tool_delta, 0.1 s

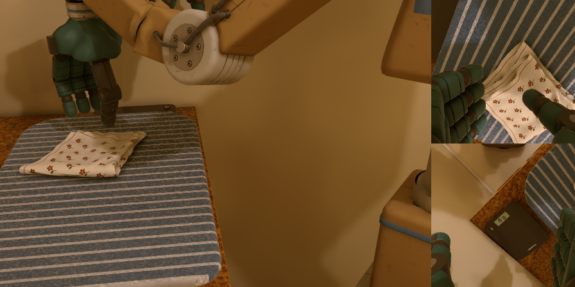R -94 249 1072, 0 100 0, -62 0 -78, 156, tips 0 -96 181, 43 93 184, 14 93 184, -14 93 184, -43 93 184. L -238 358 850, 0 100 1, 59 1 -80, 56, tips 0 43 181, 43 -39 184, 14 -39 184, -14 -39 184, -43 -39 184. Camera 515, -1 46 89, 100 1 0

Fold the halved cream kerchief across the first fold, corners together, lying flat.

R500500500500500500500 L501486501499500544492t500498500i500502500m500502500r500502500l500502500
